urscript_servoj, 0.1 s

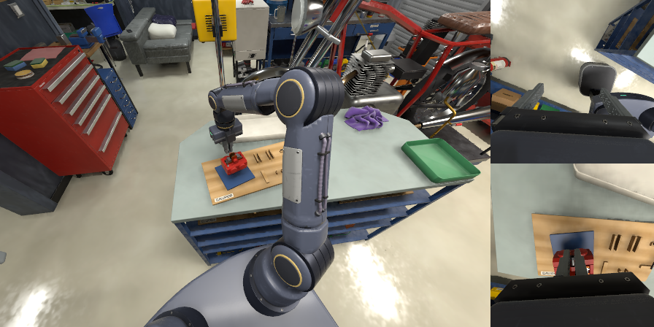R joints -9 31 -9 86 -18 64 10, 511 -233 122, 0 0 -100, -2 -100 0, 8. L joints 12 -5 -1 93 -20 88 -13, 335 380 286, 0 0 -100, 0 -100 0, 110. Torso joints 530. Base. Head -30 51. Camera 38 -38 658, 54 -32 -78, -50 -87 0
servoj([-0.1493, 0.5419, -0.1515, 1.5090, -0.3063, 1.1251, 0.1720]) # right
rq_move(236) # right
servoj([0.2068, -0.0922, -0.0130, 1.6160, -0.3421, 1.5411, -0.2227]) # left
rq_move(0) # left
set_torso([0.530])
set_base([0.000, 0.000, 0.0000])
set_head([-0.5250, 0.8894])

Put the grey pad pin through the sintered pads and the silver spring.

servoj([-0.1536, 0.5283, -0.1525, 1.5307, -0.3084, 1.1197, 0.1775]) # right
rq_move(255) # right
set_base([0.000, 0.000, 0.0001])
